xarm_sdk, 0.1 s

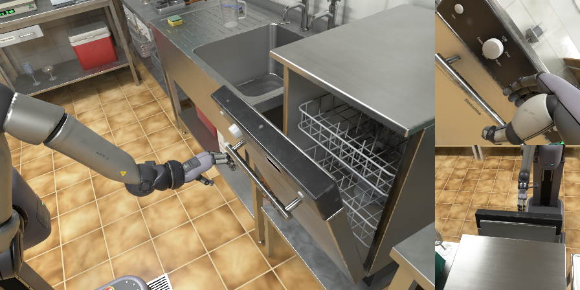R 543 -144 171, 56 0 -83, 83 0 56, 52, tips 13 7 104, 18 72 105, 3 72 105, -10 73 102. Camera 364 -658 717, 26 72 -64, 89 -44 -13
arm.set_servo_cartesian([543.0, -144.0, 171.0, 145.9, -0.1, 90.3])
arm.set_gripper_position(549)
arm.move_thumb(12.7, 7.0, 104.5)
arm.move_index(17.7, 71.7, 105.3)
arm.move_middle(3.4, 71.7, 105.1)
arm.move_ring(-10.4, 72.5, 102.2)

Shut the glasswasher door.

arm.set_servo_cartesian([553.7, -151.0, 154.1, 134.3, -0.1, 90.3])
arm.set_gripper_position(555)
arm.move_thumb(12.8, 6.5, 104.4)
arm.move_index(17.7, 71.8, 105.3)
arm.move_middle(3.4, 72.1, 105.1)
arm.move_ring(-10.5, 72.0, 102.2)
